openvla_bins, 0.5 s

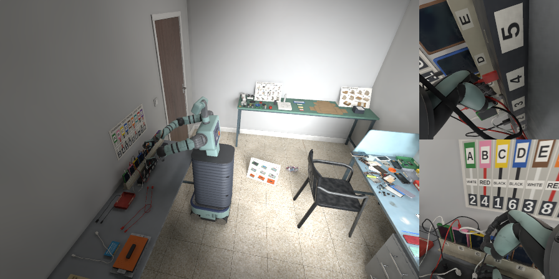R -588 94 1897, -28 95 -16, -96 -26 15, 0, tips 15 32 90, 17 44 92, 5 37 55. L -596 264 1975, -28 85 -44, 96 23 -17, 2, tips 11 -31 104, 17 -45 106, 6 -47 105. Base. Camera 2147, -1 -83 -55

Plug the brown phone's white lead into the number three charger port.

128 128 128 128 128 128 2 128 128 128 128 128 128 128 128 128 127 130 129 130 126 130 0 128 128 128 128 128 128 128 128 128 128 128 128
